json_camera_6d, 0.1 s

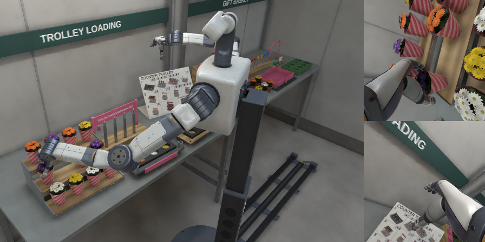R -157 -433 1888, -31 57 76, -54 -76 36, 96, tips 15 -12 123, 21 106 124, 4 106 125, -13 107 122, -28 104 102. L -625 219 1392, -46 79 39, 21 53 -82, 81, tips 15 2 124, 24 -95 125, 7 -95 125, -10 -41 66, -22 -39 60. Base. Camera 1132, 6 -85 -53
{"right": {"position": [-0.157, -0.433, 1.888], "rotation": [-0.784, 0.293, -0.547, -0.536, -0.765, 0.358], "gripper": 0.096, "thumb": [0.015, -0.012, 0.123], "index": [0.021, 0.106, 0.124], "middle": [0.004, 0.106, 0.125], "ring": [-0.013, 0.107, 0.122], "little": [-0.028, 0.104, 0.102]}, "left": {"position": [-0.625, 0.219, 1.392], "rotation": [0.861, 0.301, 0.409, 0.207, 0.527, -0.825], "gripper": 0.081, "thumb": [0.015, 0.002, 0.124], "index": [0.024, -0.095, 0.125], "middle": [0.007, -0.095, 0.125], "ring": [-0.010, -0.041, 0.066], "little": [-0.022, -0.039, 0.060]}, "base": [0.000, 0.000, 0.000]}

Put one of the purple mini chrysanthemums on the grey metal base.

{"right": {"position": [-0.158, -0.433, 1.888], "rotation": [-0.784, 0.293, -0.547, -0.536, -0.765, 0.358], "gripper": 0.096, "thumb": [0.015, -0.012, 0.123], "index": [0.021, 0.106, 0.124], "middle": [0.004, 0.106, 0.125], "ring": [-0.013, 0.107, 0.122], "little": [-0.028, 0.104, 0.102]}, "left": {"position": [-0.625, 0.219, 1.392], "rotation": [0.861, 0.301, 0.409, 0.207, 0.527, -0.824], "gripper": 0.074, "thumb": [0.015, -0.004, 0.124], "index": [0.024, -0.090, 0.125], "middle": [0.007, -0.090, 0.125], "ring": [-0.010, -0.041, 0.065], "little": [-0.022, -0.039, 0.060]}, "base": [0.000, 0.000, 0.000]}
